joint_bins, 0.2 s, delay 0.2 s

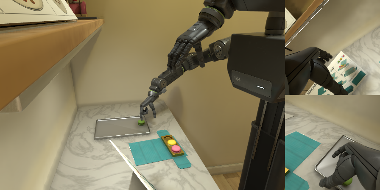R joints -12 69 -13 110 67 -32 30, 438 -323 897, 0 42 -91, 100 -2 0, 42, tips 13 1 105, 13 76 106, 5 36 62, -8 34 55, -18 32 49. L joints 132 40 -101 112 90 -81 72, 485 106 1282, 0 0 -100, -100 0 0, 81, tips 13 10 103, 18 -89 104, 3 -90 105, -11 -90 102, -24 -88 86. Torso joints 802. Base. Camera 768 563 1408, -30 -88 -37, -94 33 -2

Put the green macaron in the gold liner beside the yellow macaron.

131 129 129 118 142 126 109 133 128 128 128 128 128 128 128 128 128 128 128 128 128 128 128 128 128 128 128 128 128 128 255 128 128 128 128 128 128 128 128 128 128 128 128 128 128 128 128 128 128 128
